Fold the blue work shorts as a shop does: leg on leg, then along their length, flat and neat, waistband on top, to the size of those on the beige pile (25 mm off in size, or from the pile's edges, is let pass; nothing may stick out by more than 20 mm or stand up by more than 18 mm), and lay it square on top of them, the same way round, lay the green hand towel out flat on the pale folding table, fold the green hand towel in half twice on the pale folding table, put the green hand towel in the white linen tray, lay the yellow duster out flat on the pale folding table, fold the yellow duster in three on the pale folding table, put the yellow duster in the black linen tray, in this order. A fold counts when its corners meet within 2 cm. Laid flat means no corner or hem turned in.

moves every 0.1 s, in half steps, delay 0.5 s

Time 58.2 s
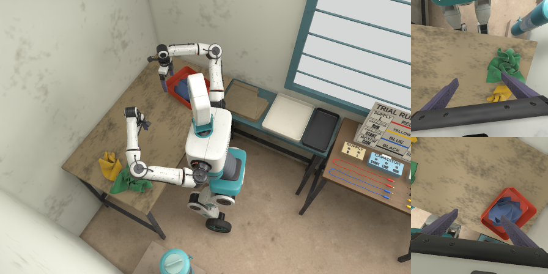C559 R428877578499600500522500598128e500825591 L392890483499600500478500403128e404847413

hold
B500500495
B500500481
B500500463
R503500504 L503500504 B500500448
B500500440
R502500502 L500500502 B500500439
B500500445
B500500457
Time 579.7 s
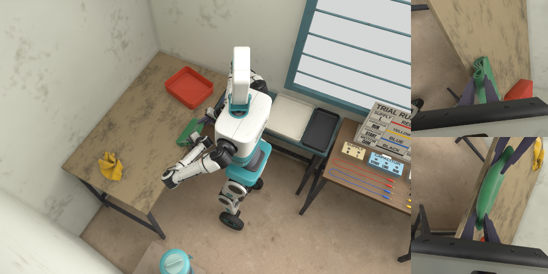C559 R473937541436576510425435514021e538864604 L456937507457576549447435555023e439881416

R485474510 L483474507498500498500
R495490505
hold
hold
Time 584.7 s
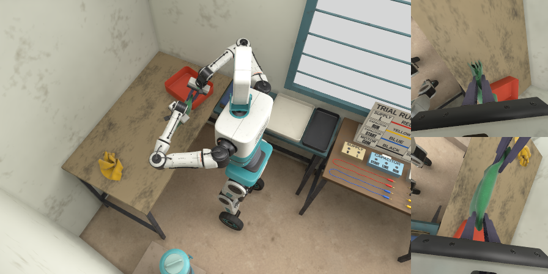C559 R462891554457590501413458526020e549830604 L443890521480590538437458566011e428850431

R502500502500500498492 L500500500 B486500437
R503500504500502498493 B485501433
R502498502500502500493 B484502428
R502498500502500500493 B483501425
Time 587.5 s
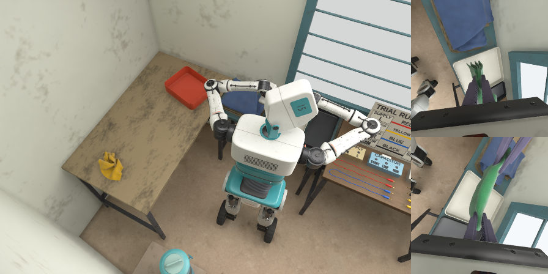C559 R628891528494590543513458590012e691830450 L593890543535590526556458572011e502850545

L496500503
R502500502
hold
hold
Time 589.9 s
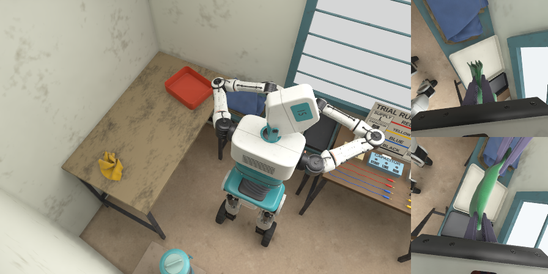C559 R634891521497590543518458589012e691830440 L600890538538590523560458568011e508850546

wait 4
R509508531504502497500 L507508533504502499500
R518516564508502497500 L516514564508502497500
R521522574508502497500 L517520576508502497500
R521520570509504495500 L517522574510502497500
R520522564511504494500 L518522568512502496500
R519524560511504494500 L517524562512500496500
R520526552510502497500e491512520 L516526556512500496500
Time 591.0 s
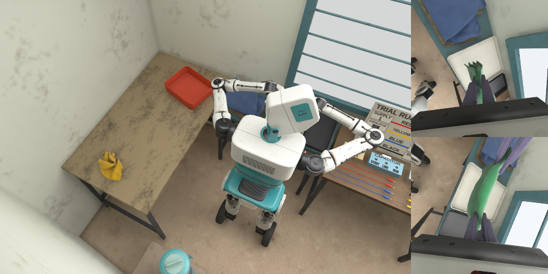C559 R636892528499589545518456588012e689832444 L602892544538589525560456566011e507851546

R521528545510502497500 L518528550510502497500
R522530541509502495500 L517528544508502497500
R522532537 L518532540508500497500
R521536535506502497500 L518536538508500497500
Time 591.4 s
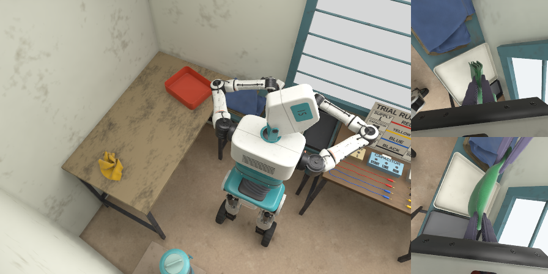C559 R640897542502586550518450585012e687835451 L606897559541586530559450563011e506854546

R521538533506502497500 L515538536506500497500
R519540530506500497500 L515540530506500497500
R516540526506500497500 L512540527508500497500
R513538518506500497500 L509538521
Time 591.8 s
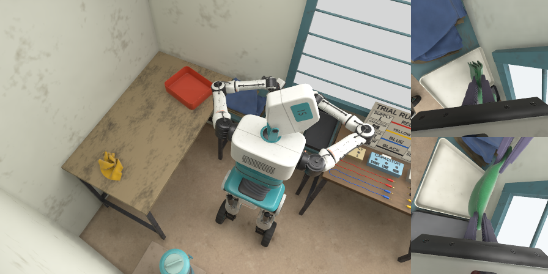C559 R644904551505584554517446582012e685839454 L610903568543584534559446560011e507858545

R508536511506500497500 L504536516506500497500
R502534502 L501534504504500499500
R499534492500502500500 L495532497500500502500
R494530487496502503500e500506500 L492530489496500503500
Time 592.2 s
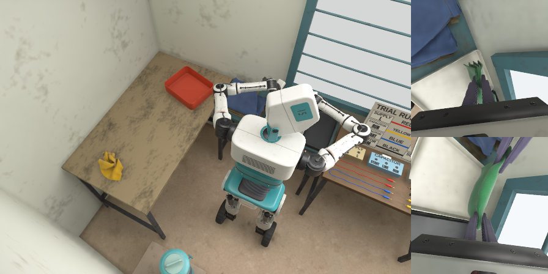C559 R647912558506582557516443581012e683844457 L613912574545582536558443558011e509862545

R491530481496500503500 L489532483496500503500e491508497
R489530477494500503500 L485534480496500503500
R490532473492500503500 L484534476494500503500
R487534470492500503500 L484534474493500505500
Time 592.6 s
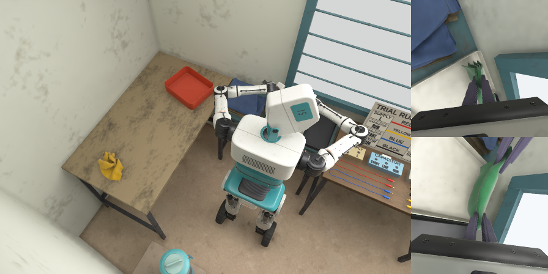C559 R648920559507581558516442580012e683848457 L614919576545581537558442558011e510865544

R487532470492502503500 L484530472493500505500
R488530472490502503500 L484526472493500505500
R488526473491500505500 L484526476491500505500
R490522475493500505500 L485524478491500505500
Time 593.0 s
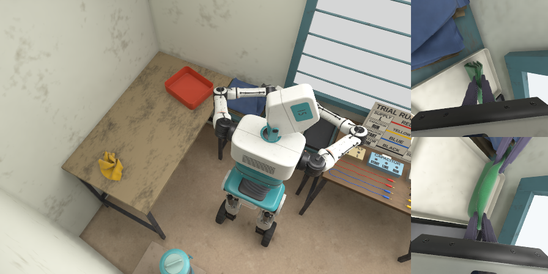C559 R645925555505583555517445582012e683849457 L612925572543583534558445560011e509867543

R490522475490500503500 L487522478491500505500
R490522475490502503500 L487522478491500505500
R491522477490502503500 L485522478491500507500
R490522475491500505500 L484524476491500507500
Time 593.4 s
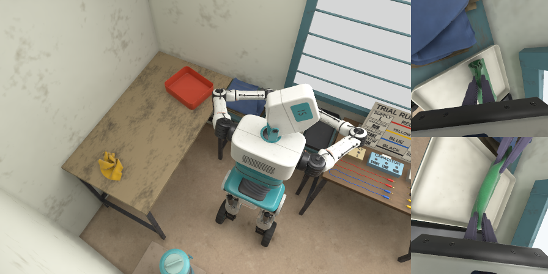C559 R642933548502587549519451585012e683852456 L609932565541587529560451563011e507870542

R490522473489500506500 L484524474491500507500
R488522472489502506500 L484522474489500508500
R488520473489502506500 L484520476489500508500
R491516477490500503500 L487518478491500505500
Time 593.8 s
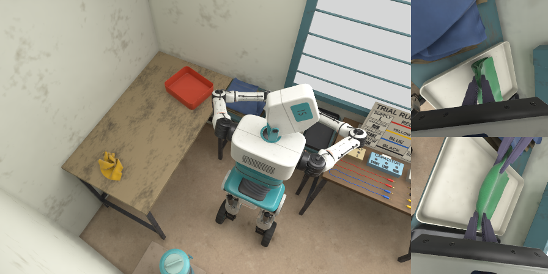C559 R640937543499590544521457588012e683854456 L606936561538590523561457566011e506871542

R493514479492500503500 L489514481492500503500
R493512483492500503500 L489512483494500503500
R496510484 L490510487495500505500
L493506493
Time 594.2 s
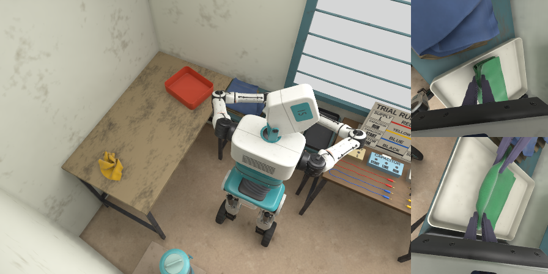C559 R637942538495592538523464590012e683855455 L603941555534592517563464569011e506873541

hold
hold
R502502498
hold
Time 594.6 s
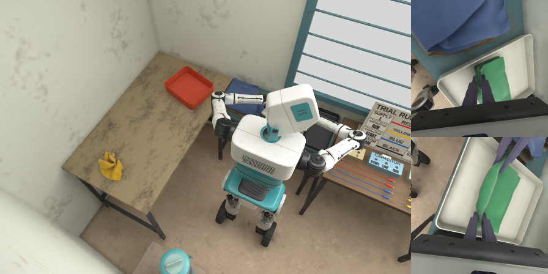C559 R635944535493594534523468592012e683856455 L601943552533594513564468570011e505874540

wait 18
R502500500492502501509 L500502502497500505515
R505500503488502504515 L503500506493500507512
R505500507488500504511 L503500508489500508500
R503500508488500504516 L505500505489500508523
R501496510490500503500 L505498505491500505500
R501498510490500503520 L507498507491500505520
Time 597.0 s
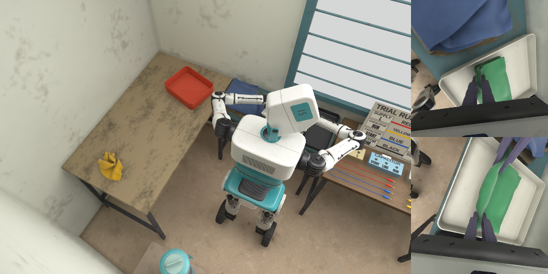C559 R635944534493594534523468592012e683856456 L601943551532594513564469570011e506874541

R501500510486502502500 L507498509491498509500
R504500512484506500524 L509500509490494514509
R504500514482506501500 L510500511490494514500
R504502512482506501509 L508500513490494514510
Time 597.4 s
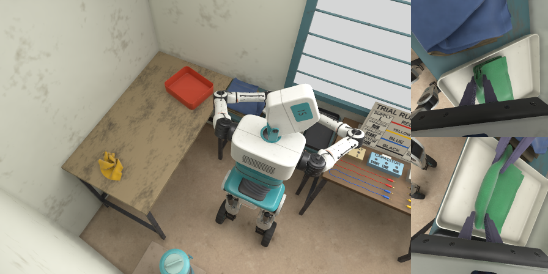C559 R636944536491596526524477594023e681856458 L602943553527596506565477572023e510872541

R503502510484506500500 L505500509490494516500
R503500508484504500500 L505500505490494516500
R503502506484502502500 L503502504490498512500
R500504502484500502500 L500506502489500510500
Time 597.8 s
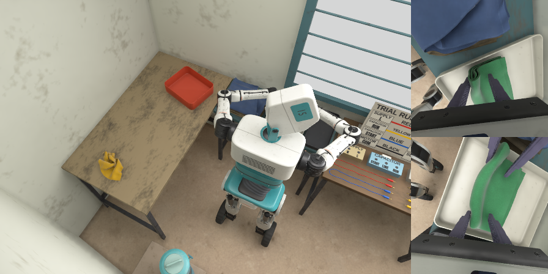C559 R636944538490598516527487595053e676856464 L604943555519598499565488575052e519871541

R500506500484498504500 L500506502487502510500
R498506498484498504509 L500504500487502510509
R497504496490500503500 L499504496493502507500
R497502494496500501519e497494505 L497504494498500502518
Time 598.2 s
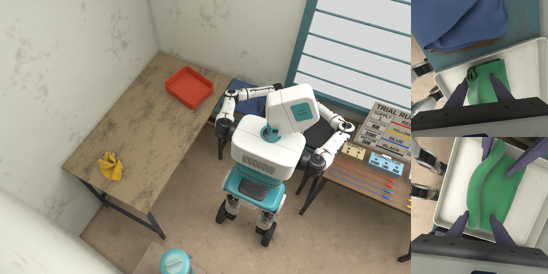C559 R637944540489599503530500595062e670857471 L605943556509599492562501578062e529869540

R499502490 L493502493e493496505
R498502488498500500509 L491502491498500502528
R498502486 L491500491
R498502486498500500510 L490502489498500500510
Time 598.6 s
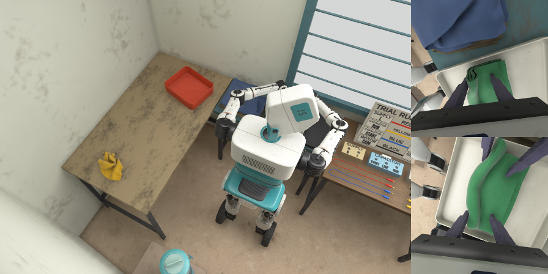C559 R637945540486599492529512595065e664859475 L605944557502599483563512577062e536869538

R496502486 L490502489
R496502486498500500510 L490502489498500502509
R496502486496500501500 L490502489
R498502486496500501510 L491502491498500502510
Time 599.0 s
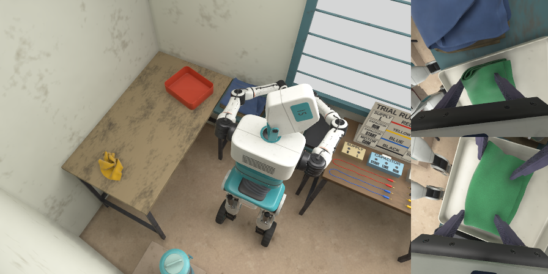C559 R636944538486599491529512595090e665857475 L604943555501599483563513577090e535868539

R496502486 L490502489
R498502488 L491502491
R499502490
hold
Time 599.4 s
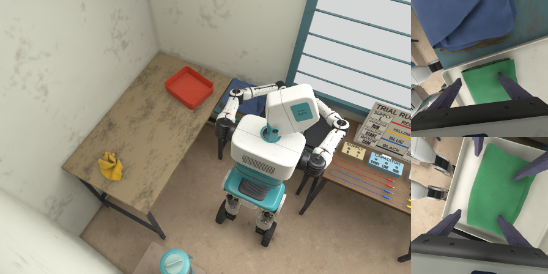C559 R635944536486599491529513595110e667857473 L602943553501598483563513577110e532868540

hold
hold
R500494498 L498490498500500500500
R500484498500500500500 L497478496
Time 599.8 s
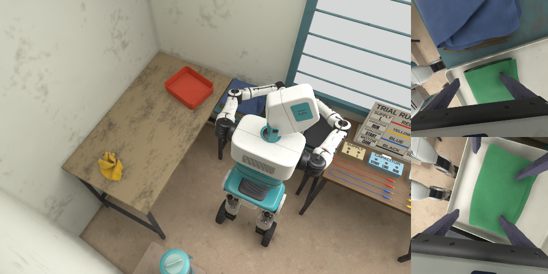C559 R635944534486599490529513595120e669856472 L601943551501598482563513577120e530869540

R500478498502500500500 L500476498502500498500
R500476498504500499493 L500482500502498498482
R500478500506502499500 L501490504504496499500
R502478502508502497487 L503494508506494501464
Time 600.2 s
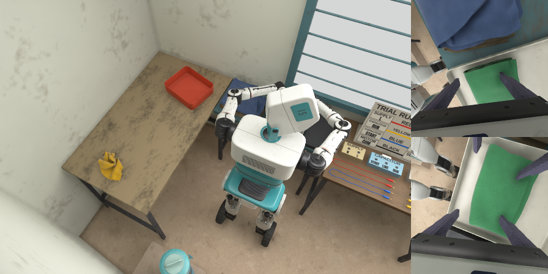C559 R635943533486598490529514595120e669856472 L601942551501598482563513577120e529868540

R502478500510500497500 L506498513506492501500
R500480498510500497493 L507498519506492501460
R500480498510502497500 L508498525508492501480
R498480498508502499493 L512498528508492501481
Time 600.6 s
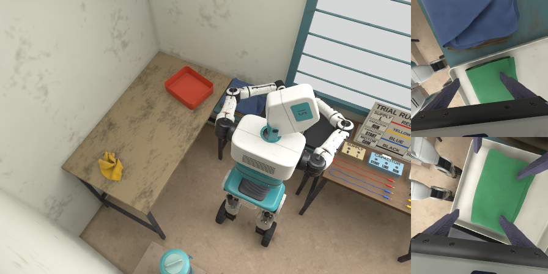C559 R634938533486599493530511595113e671853470 L600938551502599484562511578120e528867541

R499480496508500499500 L515498534506492501500
R499480496510500497493 L516498540506492501482
R501480496510502497500 L519498546508492501500
R499482496508502499494e512482486 L521498547508492501482
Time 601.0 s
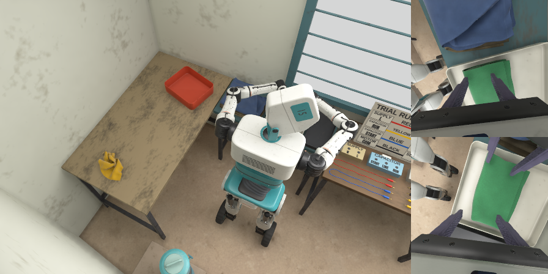C559 R635934533489599501531503595100e675850467 L602937555502599490557507582066e529866541

R499482496510500499500 L522498551508492501500
R499482496510500497500 L520500552508494501500
L513500532506496499500
hold
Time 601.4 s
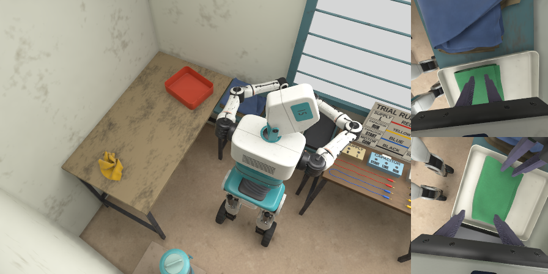C559 R635929532491599508531495595086e678848463 L605937564501600495552504585030e535864540

hold
hold
R500500498
hold
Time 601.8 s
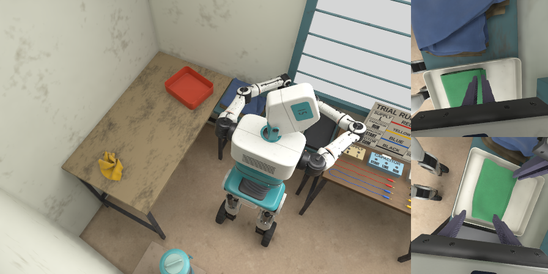C559 R635926532493599514532489594080e681845461 L609937573501600499548500588012e544861537

L502502500
hold
L502500500
hold
hold
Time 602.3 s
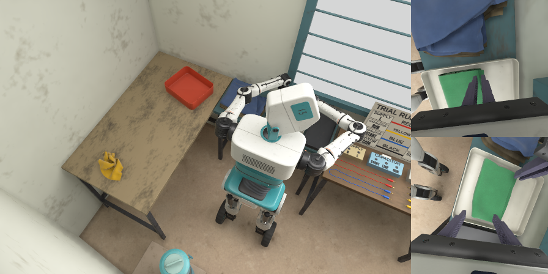C559 R635926531493599513532489594080e681845461 L609937573501600500548500588012e544861537

R510504513498504498503 L486494472500500500503
R518512524493508497500 L471492444500500500497
R516520526491508497500 L462496435
R516524524493508497497 L464500437498500500496
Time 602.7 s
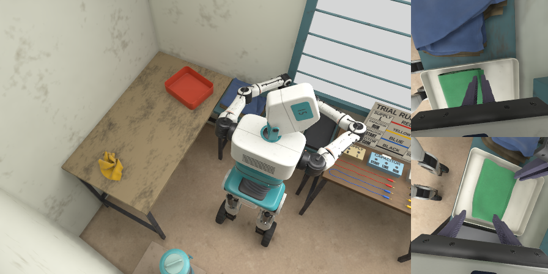C559 R635926531493599513532489594080e681845461 L610937573501600500548500588012e544861537

R517524520493510497500 L469500440
R513522518493510497500 L469500444498500502495
R508522515493510497500 L472500450
R510524511493508497500 L473500453e470502504
